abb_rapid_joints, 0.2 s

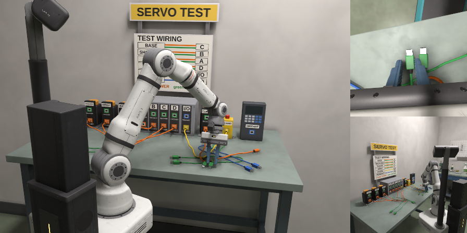R joints 25 24 107 -12 64 150, 445 -225 28, -31 -7 -95, -22 98 0, 23. Torso joints 386. Base. Camera -670 -654 557, 84 47 -27, 49 -87 2
MoveAbsJ [24.7,24.3,107.1,-12.4,64.2,149.6], vmax, fine, tool0;
g_MoveTo 22.8;
Set_torso [386.2];
Set_base [0.0,0.0,0.0];

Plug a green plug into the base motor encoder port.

MoveAbsJ [24.5,25.2,107.8,-13.0,63.0,150.3], vmax, fine, tool0;
g_MoveTo 23.5;
Set_torso [385.3];
